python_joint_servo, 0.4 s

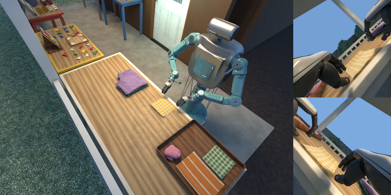R joints 21 36 -58 108 -42 -43 80, 493 -107 843, 59 16 -79, 76 21 61, 23, tips 15 28 124, 21 66 125, 4 65 125. L joints 25 35 -66 108 -44 -48 85, 485 87 843, 59 -17 -79, -76 20 -62, 23, tips 15 -28 124, 21 -65 126, 4 -66 125. Torso joints 329. Base. Camera 1270 560 1970, -41 -49 -77, -80 60 4
right.servo_j([0.371, 0.628, -1.020, 1.888, -0.727, -0.744, 1.404])
right.gripper.move(0.023)
right.move_thumb(0.015, 0.028, 0.124)
right.move_index(0.021, 0.066, 0.125)
right.move_middle(0.004, 0.065, 0.125)
left.servo_j([0.444, 0.614, -1.146, 1.887, -0.759, -0.833, 1.477])
left.gripper.move(0.023)
left.move_thumb(0.015, -0.028, 0.124)
left.move_index(0.021, -0.065, 0.126)
left.move_middle(0.004, -0.066, 0.125)
torso.move(0.329)
base.move(0.000, 0.000, 0.000)

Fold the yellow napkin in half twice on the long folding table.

right.servo_j([0.555, 0.631, -1.081, 1.932, -0.342, -0.849, 1.186])
left.servo_j([0.619, 0.596, -1.171, 1.914, -0.371, -0.903, 1.246])
left.gripper.move(0.022)
left.move_index(0.021, -0.066, 0.125)
